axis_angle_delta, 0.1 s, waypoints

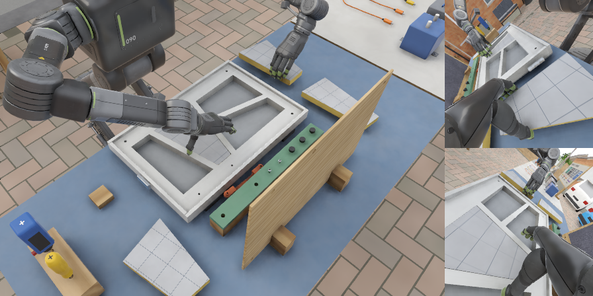R 435 -59 71, -1 0 -100, 5 100 0, 96, tips 15 -21 118, 21 115 119, 4 115 120, -13 115 116, -28 113 96. L 376 368 48, 0 0 -100, 0 100 0, 86, tips 15 5 125, 21 -96 125, 4 -96 125, -13 -95 122, -28 -91 108. Base. Camera 925 -498 904, -42 43 -80, 71 70 0

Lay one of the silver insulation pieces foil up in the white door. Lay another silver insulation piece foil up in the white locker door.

right position: 0.7 -2.1 5.0; rotation: -0.01 0.00 1.00 9.1; thumb: 0.0 -0.1 0.0; index: 0.0 0.0 0.0; middle: 0.0 0.0 0.0; ring: 0.0 0.0 0.0; little: 0.0 0.0 0.0
left position: 0.7 -0.7 5.0; rotation: 0.33 -0.85 0.41 0.1; gripper: 7.2; thumb: -0.1 -2.0 0.2; index: 0.0 1.2 0.1; middle: 0.0 0.7 0.0; ring: 0.1 0.3 0.0
